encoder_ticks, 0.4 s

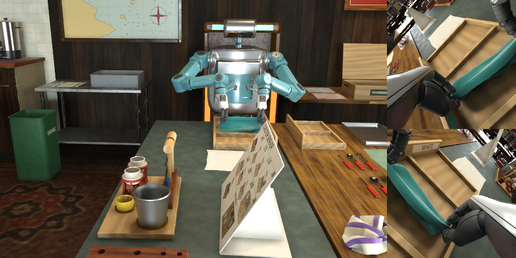R joints 70 27 -68 100 47 -90 60, 513 -97 83, -22 -1 -98, 97 5 -22, 1, tips 16 38 123, 21 54 125, 4 54 124. L joints 59 22 -53 100 36 -99 51, 513 102 83, -22 2 -98, -98 5 22, 0, tips 16 -40 123, 21 -55 125, 4 -55 125. Torso joints 323. Base. Camera 2464 -168 601, -96 -5 -28, -5 100 1
2849,2358,1271,3182,2580,1021,2736,1,16,38,123,21,54,125,4,54,124,2720,2300,1448,3188,2461,924,2625,0,16,-40,123,21,-55,125,4,-55,125,323,0,0,2048

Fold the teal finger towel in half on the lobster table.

2903,2367,1282,3222,2565,1003,2751,0,17,49,120,21,46,122,4,52,123,2765,2302,1468,3225,2443,908,2628,0,17,-50,120,21,-48,122,4,-52,123,324,0,0,2048
